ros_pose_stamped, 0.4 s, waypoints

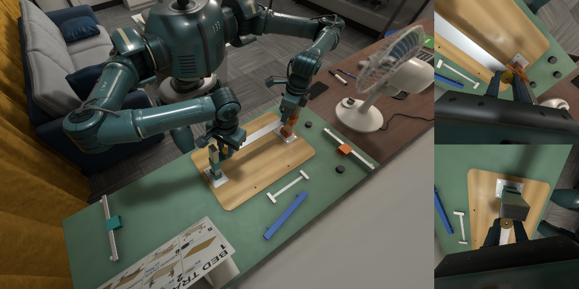R 413 -99 154, 0 1 -100, -93 -38 0, 26. L 416 159 157, -1 -1 -100, -44 90 0, 25. Base. Camera 692 -286 697, -48 27 -83, 54 84 -4
right_pose: {position: {x: 0.4132, y: -0.0990, z: 0.1540}, orientation: {x: -0.830, y: 0.558, z: 0.002, w: 0.003}}
right_gripper: {position: 0.0259}
left_pose: {position: {x: 0.4156, y: 0.1591, z: 0.1567}, orientation: {x: 0.227, y: -0.974, z: 0.002, w: 0.004}}
left_gripper: {position: 0.0248}
base: {forward: 0.0000, left: 0.0000, turn_left: 0.000}

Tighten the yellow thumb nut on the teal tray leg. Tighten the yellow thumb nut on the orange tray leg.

right_pose: {position: {x: 0.4124, y: -0.0983, z: 0.1531}, orientation: {x: -0.706, y: 0.709, z: 0.005, w: 0.000}}
right_gripper: {position: 0.0000}
left_pose: {position: {x: 0.4157, y: 0.1588, z: 0.1575}, orientation: {x: 0.228, y: -0.974, z: 0.002, w: 0.004}}
left_gripper: {position: 0.0002}
base: {forward: 0.0000, left: 0.0003, turn_left: 0.000}
